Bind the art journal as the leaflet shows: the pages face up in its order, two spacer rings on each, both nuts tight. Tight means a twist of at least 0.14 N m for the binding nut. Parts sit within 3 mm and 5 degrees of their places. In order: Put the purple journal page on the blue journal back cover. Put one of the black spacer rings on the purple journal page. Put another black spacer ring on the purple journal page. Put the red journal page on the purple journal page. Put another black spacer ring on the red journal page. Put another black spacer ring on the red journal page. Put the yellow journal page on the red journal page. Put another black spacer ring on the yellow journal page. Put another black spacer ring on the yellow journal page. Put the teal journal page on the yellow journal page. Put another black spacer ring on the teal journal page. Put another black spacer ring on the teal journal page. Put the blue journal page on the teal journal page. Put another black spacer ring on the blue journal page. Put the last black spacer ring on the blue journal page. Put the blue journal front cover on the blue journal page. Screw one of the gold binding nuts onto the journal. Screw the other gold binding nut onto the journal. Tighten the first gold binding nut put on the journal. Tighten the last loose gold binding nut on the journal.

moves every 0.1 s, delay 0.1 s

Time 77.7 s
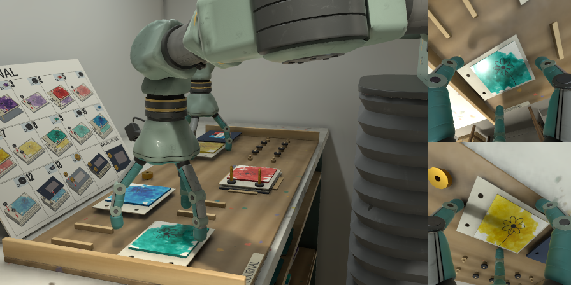C514 R490577550501600501532499595131t500427646i563537647m436537646e555497566 L480568411499600499532502595130t500573647i563464647m437464647e519495353

R501499500
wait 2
Rt500504500i496498500m504497500
Rt500512500i489494500m511493500
Rm511494500
Rt500507500i499500500m501500500
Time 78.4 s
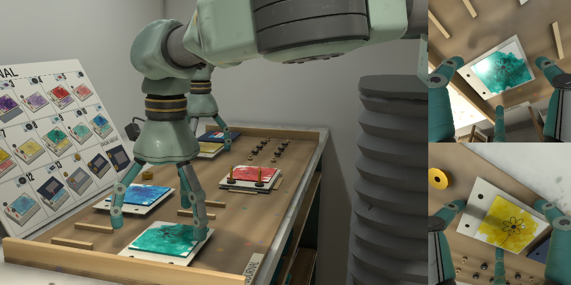C514 R489577550501600501532499595119t500433646i559534646m441533646e555497566 L480568411499600499532502595130t500573647i563464647m437464647e519495353

Rt500498501i494497502m507498502
Rt500501502i487493502m514493502
Rt500506502i481490502m519490502
Rt500508501i483492501m517491501
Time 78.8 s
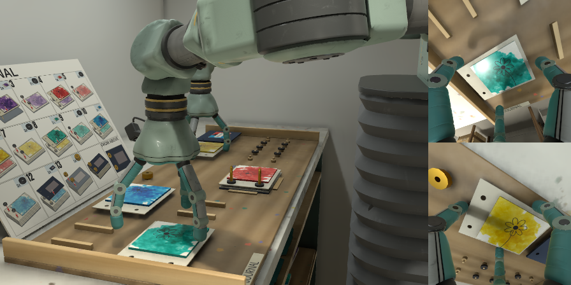C514 R489577550501600501532499595117t500434648i559532647m442532647e555497566 L480568411499600499532502595130t500573647i563464647m437464647e519495353

Rm516493501
R502499500i483494501m516494501
hold
Rm517494501
R502498500
R502492500
R502483500
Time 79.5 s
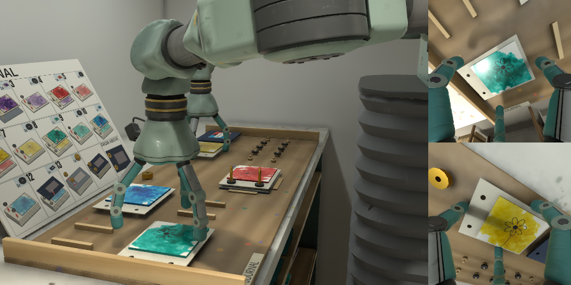C514 R490576550501600501532499595115t500435648i558531647m442531647e555496566 L480568411499600499532502595130t500573647i563464647m437464647e519496353

R503469496
R506461489
R513463475i483495501m517495501
R520473461
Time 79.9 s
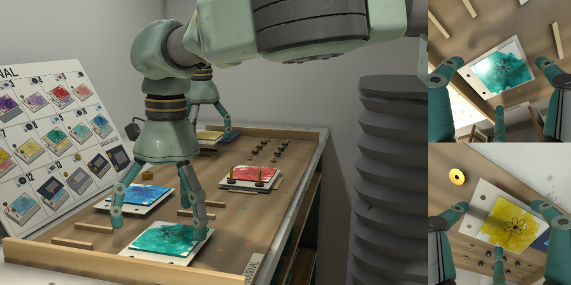C514 R491565546500600501532499595115t500435648i558531647m442531647e556488567 L480568411499600499532502595130t500573647i563464647m437464647e519495353

R525485450
R526494445m518495501
R526498444e492504490
R527499444m518496501e490504487
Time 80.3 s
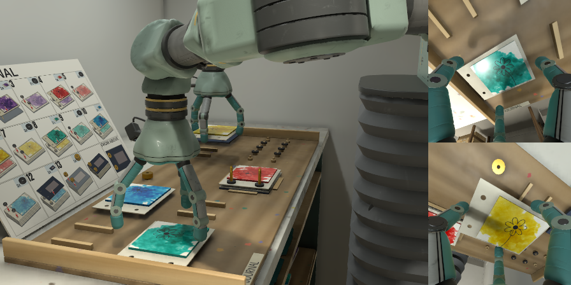C514 R500561527500600501532499595115t500436648i558531647m442531647e556486566 L480568411499600499532502595130t500573647i563464647m437464647e519496354

R527499444499500500500e488504484
R528499444i482495501e487503482
R527498444
R527500444
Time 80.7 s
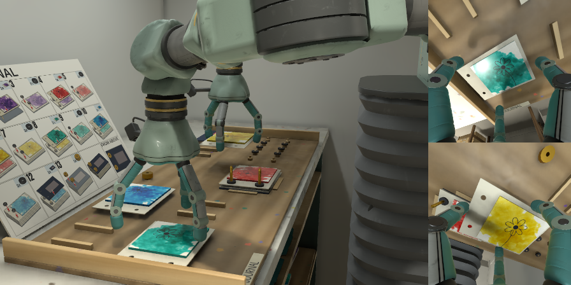C514 R509561506500600501532499595115t500436648i558531647m443532647e551486560 L480568411499600499532502595130t500573647i563464647m437464647e519495354

R525503448499501500500i482496501
R523506454
R517510468
R511512482
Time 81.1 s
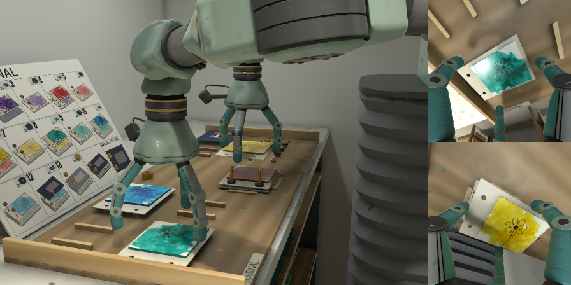C514 R517564489500600500533500594115t500436648i558532647m443532647e546489551 L480568411500600499532501595130t500573647i563464647m437464647e519495354

R505509493
hold
hold
hold
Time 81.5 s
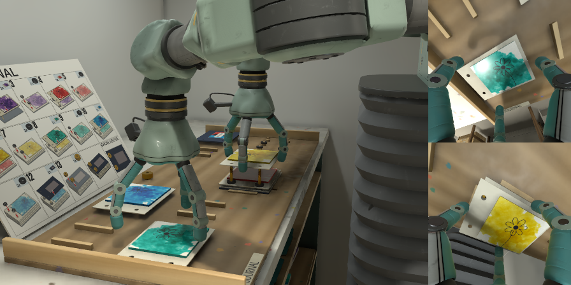C514 R518566487500600500533500594115t500436648i558532647m443532647e545491550 L480568411499600499532502595130t500573647i563464647m437464647e518495354

R502500500t500505500
R501502500
R501503500
R501502500t500505501
Rm518496501
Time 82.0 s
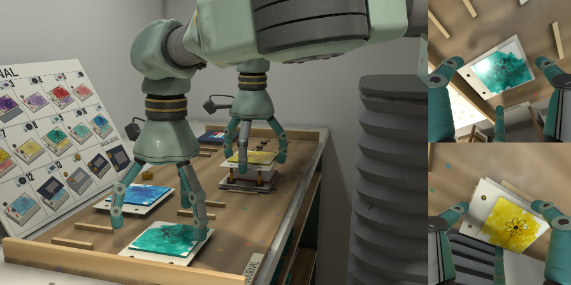C514 R518567487500600500533500594115t500436647i558532647m443532647e545492549 L480568411499600499532502595130t500573647i563464647m437464647e519495354

hold
R501499501
hold
Rt500504500i481496501
R502500501
R501503501
R501507501
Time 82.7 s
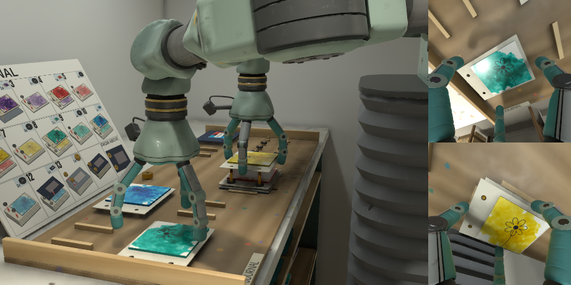C514 R518568487500600500533500594115t500436648i558532647m443532647e545492550 L480568411499600499532502595130t500573647i563464647m437464647e519495354

R501508501
R501507500
R501504500
hold
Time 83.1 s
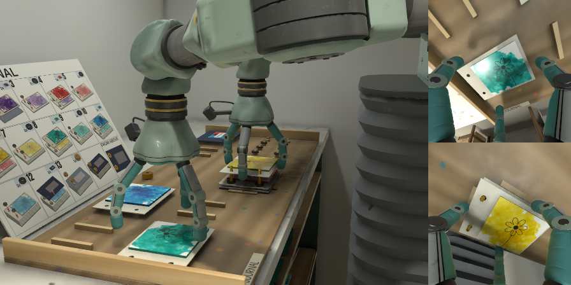C514 R517571487500600500533500594115t500436648i558532647m443532647e545494549 L480568411499600499532502595130t500573647i563464647m437464647e519495354

hold
hold
R501505501
R501511501
R502511501
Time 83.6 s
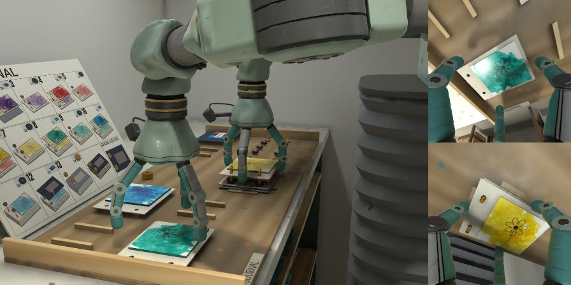C514 R517572487500600500533500594115t500436648i558532647m443532647e545496549 L480568411499600499532502595130t500573647i563464647m437464647e519495354

Rm519496501
hold
Rt500503500
Ri481496501
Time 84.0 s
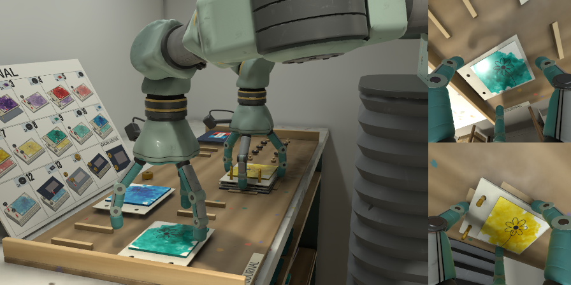C514 R518575487500600500533500594116t500435648i559532647m442532647e545497549 L480568411499600499532502595130t500573647i563464647m437464647e519495354

Ri486496501m513496501
Rt500501501i495499501m505499501
Rt500499500i501500500m499500500
Rt500498500i502501500m498501500
Rt500497500i503502500m498502500
Rt500496500i503502500m497502500
Rt500494500i504503500m496503500
Rt500495499i502503500
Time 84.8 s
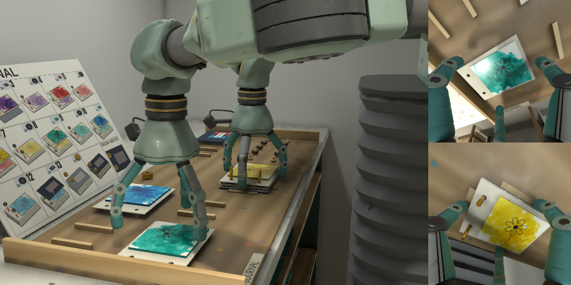C514 R518575487500600500533500594124t500431648i562534647m439534647e545497549 L480568411499600499532502595130t500573647i563464647m437464647e519495354

hold
Rm500501500
hold
hold
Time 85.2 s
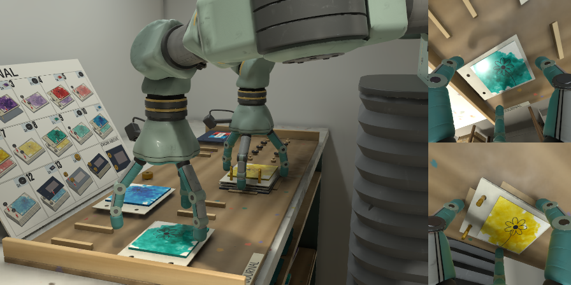C514 R518575487500600500533500594131t500427647i564537647m436536647e545497549 L480568411499600499532502595130t500573647i563464647m437464647e519495354

R501498500
hold
R501497500
R501493501
R502487501
R502478501
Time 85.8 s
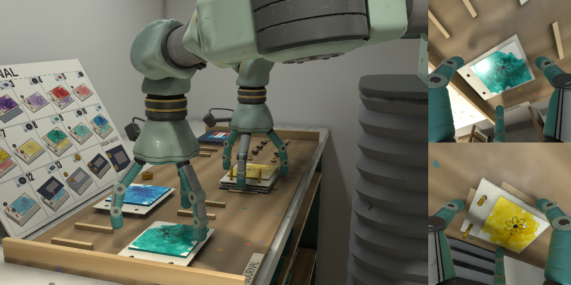C514 R517573487500600500533500594131t500427647i564537647m436536647e545495549 L480568411499600499532502595130t500573647i563464647m437464647e519495354

R502472500
R501473500
R501479500
R502488501
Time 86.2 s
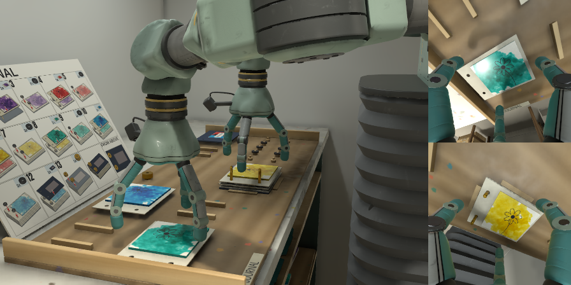C514 R518564487500600500533500594131t500427647i564537647m436536647e545489550 L480568411499600499532502595130t500573647i563464647m437464647e519495354

R501494501
hold
hold
hold
R502498502t500504500i497498500m503498500
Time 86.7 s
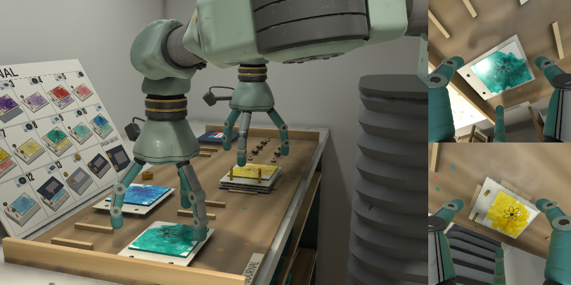C514 R518563487500600500533500594131t500427647i564537647m436536647e545489550 L480568411499600499532502595130t500573647i563464647m437464647e519495354

R503496504t500512500i490494500m510494500
R504496507i490494500
R505496509t500508500i490495500m510495500
R506497512t500504500i490495500m510495500
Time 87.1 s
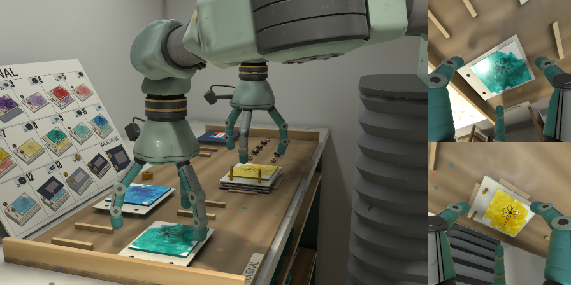C514 R518562489500600500533500594108t500439647i554531647m446531647e546488552 L480568411499600499532502595130t500573647i563464647m437464647e519495354

R507497515t500504500i490494500m510494500
R508497518t500505500i490494500m510494500
R509498520t500507500i490494500m510494500
R510498522500503500500t500508500i490494500m510494500
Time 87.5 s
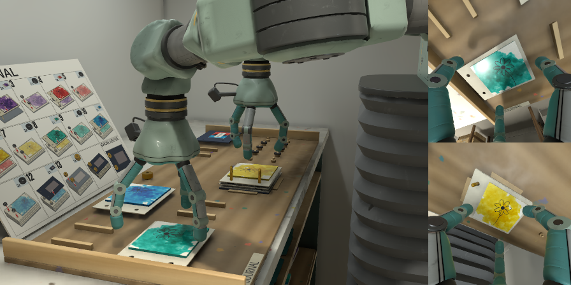C514 R521562495500600500533500594085t500444647i542524647m458524647e549487557 L480568411499600499532502595130t500573647i563464647m437464647e519495354

R510499523500508500500t500509500i490494500m510494500
R510498523500515500500t500508500i489494500m511494500
R510499523500523500500t500511500i489494500m511494500
R511498523500532500500t500512500i495497500m505497500
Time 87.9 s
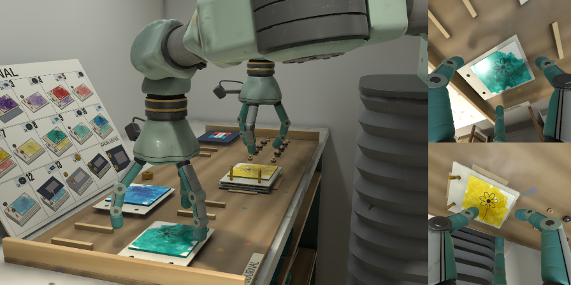C514 R524561503500600500548500588059t500456647i529517647m471517647e554487565 L480568411499600499532502595130t500573647i563464647m437464647e519495354

R511499523500539500500t500512500i496497500m504498500
R511498523500544500500t500506500i498499500
R511499523500546500500t500503499i493496498m507496498
R511499523500547500500t500503500i499500500m501499500
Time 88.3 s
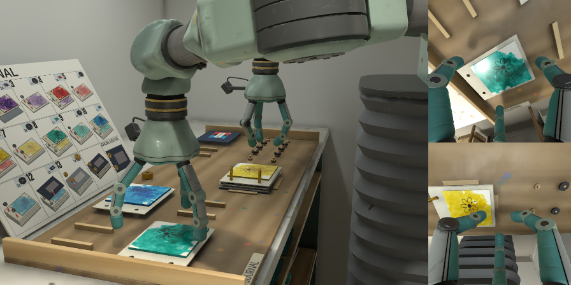C514 R528561511500600500585500552045t500466647i525514647m475514647e561491572 L480568411499600499532502595130t500573647i563464647m437464647e519495354

R510499524500547500500t500503499i497498499m503498499
R511500523500547500500t500507498i493496497m507496497
R510499523500547500500t500501500i501500500m499500500
R511500523500547499500t500503500i497498499m503498499
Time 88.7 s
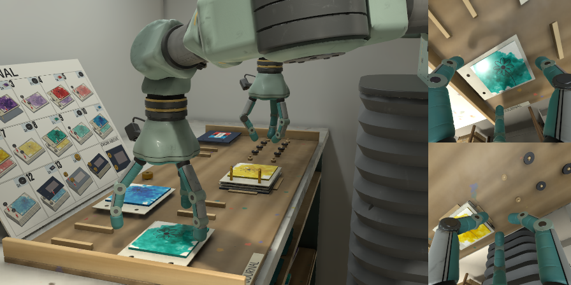C514 R531561519500600500600500495033t500472645i520511645m480511645e568495579 L480568411499600499532502595130t500573647i563464647m437464647e519495354

R510499523500547499500t500499501i505503502m495503502
R510499523500548500500t500500501
R510499524501548500500
R511499524501547500500
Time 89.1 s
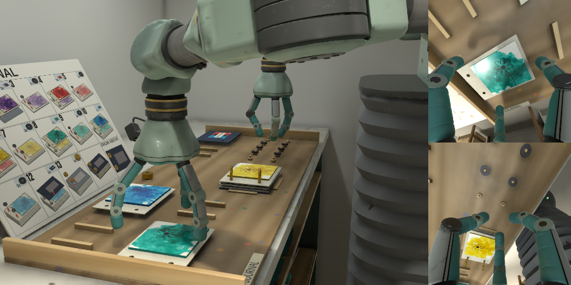C514 R534561528500600500580500440041t500471647i524514646m476514646e575499585 L480568411499600499532502595130t500573647i563464647m437464647e519495354

R511500523500547500500m499501500
R511502522500547500500
R510504522500547500500
R509508520500546500500
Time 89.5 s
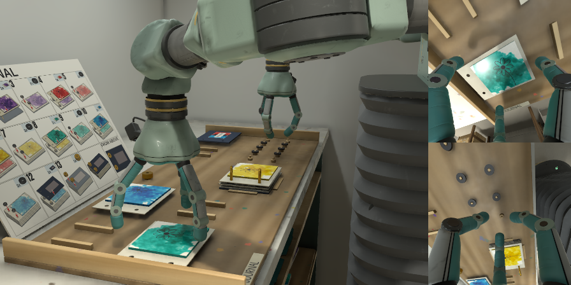C514 R538562536500600500533500406042t500471647i524514646m475515646e583503589 L480568411499600499532502595130t500573647i563464647m437464647e519495354

R508510518500545500500
R506512513500540500500
R505512509500533500500
R503512505500524500500
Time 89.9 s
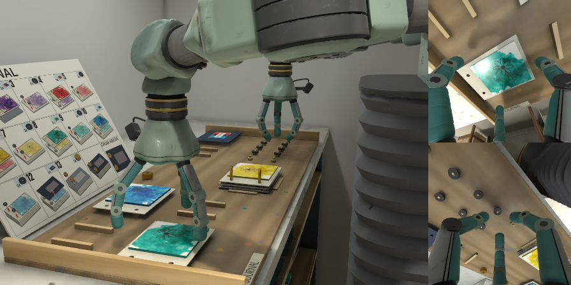C514 R540567541500600500482500402042t500471647i524514646m475515646e589509592 L480568411499600498532502595130t500573647i563464647m437464647e519495354

R502511503500516500500
R501508501
R501505500500503500500
hold
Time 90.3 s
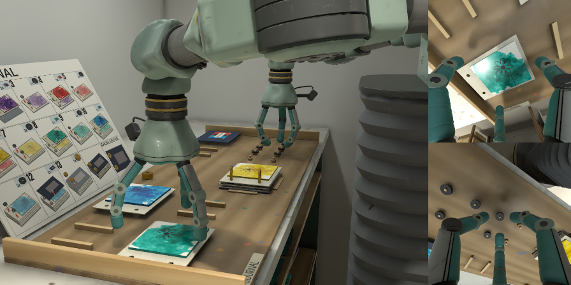C514 R540570542500600500468500405042t500471647i524514646m475515646e590512591 L480568411499600498532502595130t500573647i563464647m437464647e519495354

hold
R501499500
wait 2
R501506500
R501513500
R501518500
